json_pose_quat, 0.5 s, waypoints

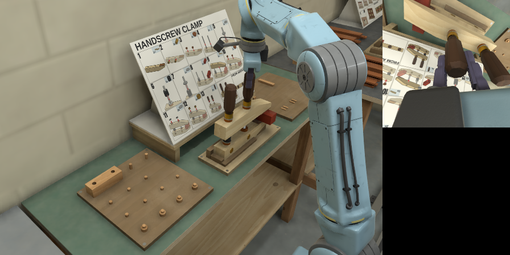R 468 -218 223, 0 0 -100, -56 83 0, 29. Base. Camera 16 562 665, 53 -63 -57, -76 -65 0
{"arm": {"position": [0.468, -0.218, 0.223], "rotation": [0.000, -0.295, 0.955, 0.000], "gripper": 0.029}, "base": [0.000, 0.000, 0.000]}

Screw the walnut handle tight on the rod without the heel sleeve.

{"arm": {"position": [0.453, -0.221, 0.221], "rotation": [-0.003, 0.207, 0.978, 0.004], "gripper": 0.001}}
